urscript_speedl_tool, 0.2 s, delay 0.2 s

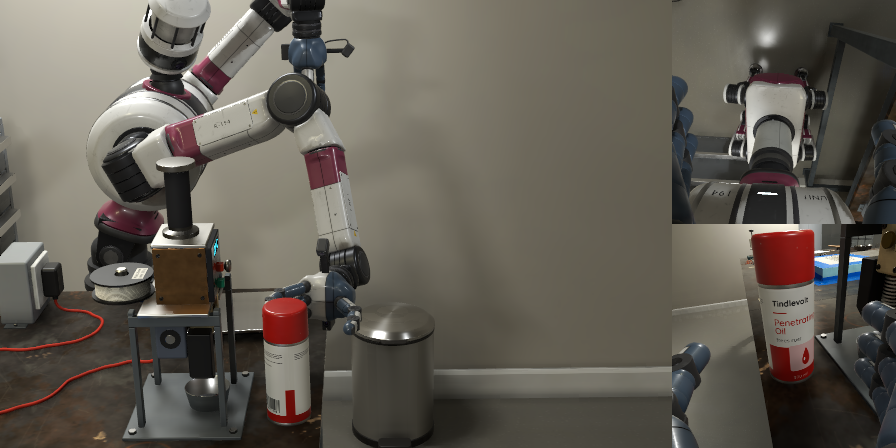R -57 661 1455, -24 0 -97, -97 0 24, 109, tips 0 -65 145, 23 62 147, 0 62 147, -23 62 147. L -67 469 2118, 0 100 0, -2 0 -100, 126, tips 0 76 145, 23 -74 147, 0 -74 147, -23 -74 147. Camera 761, -1 33 95, 100 2 0

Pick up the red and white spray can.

speedl(in_tool([-0.009, 0.005, 0.108, 0.00, 0.00, 0.00]), a=5) # right
rq_move(51) # right
set_thumb([0.000, 0.013, 0.005]) # right
set_index([0.000, -0.015, 0.002]) # right
set_middle([0.000, -0.015, 0.002]) # right
set_ring([0.000, -0.015, 0.002]) # right
speedl(in_tool([0.000, 0.000, 0.000, 0.00, 0.00, 0.00]), a=5) # left
rq_move(0) # left
set_thumb([0.000, 0.000, 0.000]) # left
set_index([0.000, 0.000, 0.000]) # left
set_middle([0.000, 0.000, 0.000]) # left
set_ring([0.000, 0.000, 0.000]) # left
